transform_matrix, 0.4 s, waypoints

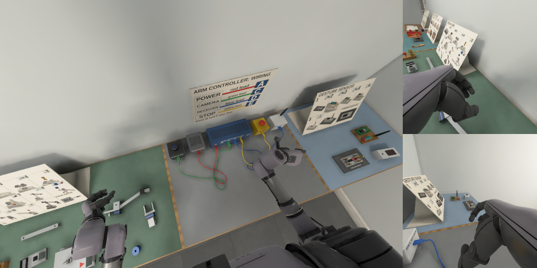R 290 -531 972, 39 -47 -79, -57 -80 20, 33, tips 15 13 111, 24 79 113, 5 44 74, -11 40 66, -27 38 59. L 358 371 1004, 55 -30 -78, -31 -94 14, 24, tips 15 -27 124, 22 -66 125, 5 -67 125, -11 -40 66, -27 -38 60. Base. Head -18 65. Camera 218 -19 1656, 40 -13 -91, -31 -95 0
right matrix: 0.728 -0.567 0.386 0.290 -0.373 -0.800 -0.470 -0.531 0.575 0.199 -0.794 0.972; gripper: 0.033; thumb: 0.015 0.013 0.111; index: 0.024 0.079 0.113; middle: 0.005 0.044 0.074; ring: -0.011 0.040 0.066; little: -0.027 0.038 0.059
left matrix: 0.774 -0.312 0.551 0.358 -0.167 -0.940 -0.296 0.371 0.611 0.137 -0.780 1.004; gripper: 0.024; thumb: 0.015 -0.027 0.124; index: 0.022 -0.066 0.125; middle: 0.005 -0.067 0.125; ring: -0.011 -0.040 0.066; little: -0.027 -0.038 0.060
base: 0.000 0.000 0.000
head: -0.314 1.135

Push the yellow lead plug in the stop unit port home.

done
